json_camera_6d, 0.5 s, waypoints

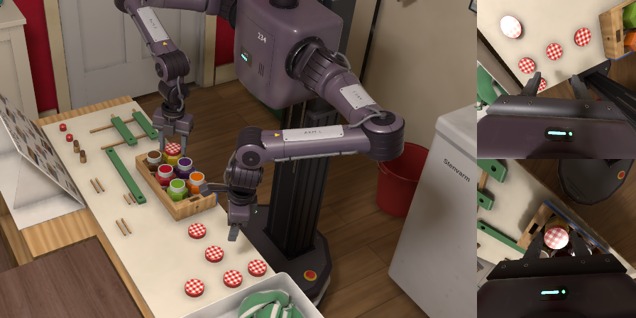R -195 -34 1862, -7 77 64, 97 21 -15, 55. L -16 168 1581, -16 66 74, -2 -75 66, 62. Base. Camera 1280, 7 -77 -64
{"right": {"position": [-0.195, -0.034, 1.862], "rotation": [0.247, -0.608, 0.754, 0.966, 0.212, -0.146], "gripper": 0.055}, "left": {"position": [-0.016, 0.168, 1.581], "rotation": [-0.987, -0.089, -0.133, -0.022, -0.750, 0.662], "gripper": 0.062}, "base": [0.000, 0.000, 0.000]}

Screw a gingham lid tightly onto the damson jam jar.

{"right": {"position": [-0.195, -0.043, 1.855], "rotation": [0.242, -0.608, 0.756, 0.968, 0.206, -0.144], "gripper": 0.055}, "left": {"position": [-0.021, 0.167, 1.581], "rotation": [-0.981, -0.012, -0.193, -0.120, -0.744, 0.657], "gripper": 0.068}, "base": [0.000, 0.000, 0.000]}
